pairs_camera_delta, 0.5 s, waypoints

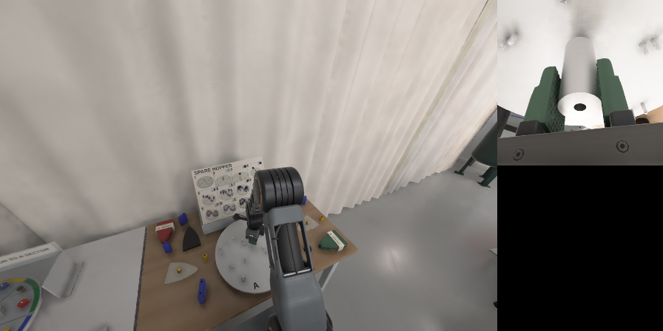R 27 348 793, 0 84 54, 32 -51 80, 31. Base. Camera 1643, 0 -84 -54

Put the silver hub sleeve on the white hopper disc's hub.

position x=+2 y=+21 z=+13 rotation rx=-0.1 ry=+0.0 rz=-0.1 grip=+14 | base forward=+0 left=+0 turn_left=+0.0
